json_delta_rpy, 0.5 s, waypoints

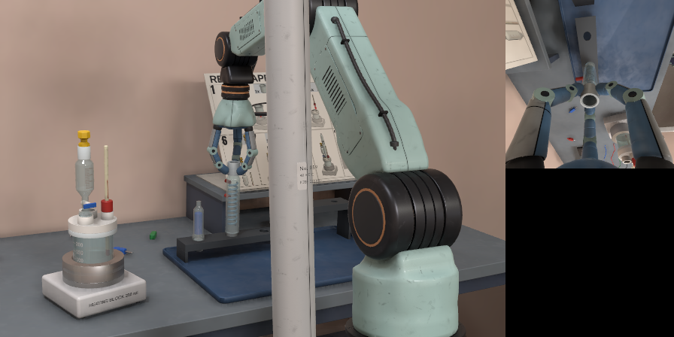R 578 -32 1077, 0 0 -100, -81 58 0, 21, tips 0 -19 146, 16 9 145, -16 9 145. Base. Camera -776 640 1403, 86 -46 -21, -46 -89 3

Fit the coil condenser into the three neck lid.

{"arm": {"position": {"x": 0.1, "y": 0.0, "z": 12.7}, "grip": 0.05, "thumb": {"thumb_x": 0.0, "thumb_y": 10.5, "thumb_z": -4.5}, "index": {"index_x": -13.1, "index_y": -7.8, "index_z": -7.0}, "middle": {"middle_x": 12.7, "middle_y": -7.9, "middle_z": -6.9}}, "base": {"forward": 0.0, "left": 0.1, "turn_left": 0.0}}
